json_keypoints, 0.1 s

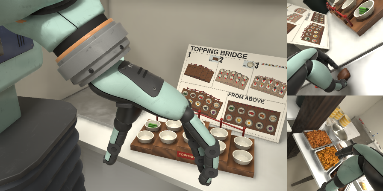R 389 -209 374, 0 0 -100, 100 0 0, 81, tips 13 -10 103, 18 89 104, 3 89 105. L 201 574 34, 0 0 -100, -100 3 0, 18, tips 13 -17 104, 13 -61 105, 5 -36 62. Base. Camera 420 -430 557, -18 89 -43, 98 19 0
{"right": {"points": [389.6, -208.8, 494.0, 339.1, -208.9, 374.1, 439.7, -208.9, 373.9], "thumb": [12.6, -10.3, 103.3], "index": [17.8, 89.0, 104.3], "middle": [3.4, 89.5, 105.3]}, "left": {"points": [200.6, 573.5, 153.6, 181.8, 574.3, 33.6, 220.2, 573.0, 33.7], "thumb": [12.8, -17.4, 104.1], "index": [13.0, -60.8, 105.2], "middle": [5.5, -36.1, 62.2]}, "base": [0.0, 0.0, 0.000]}

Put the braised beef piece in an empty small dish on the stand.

{"right": {"points": [389.8, -208.8, 494.0, 339.3, -208.8, 374.1, 439.9, -208.8, 373.9]}, "left": {"points": [200.8, 573.8, 144.3, 181.8, 574.6, 24.3, 220.6, 573.4, 24.4], "thumb": [12.9, -16.8, 104.6], "middle": [5.4, -36.4, 62.6]}}
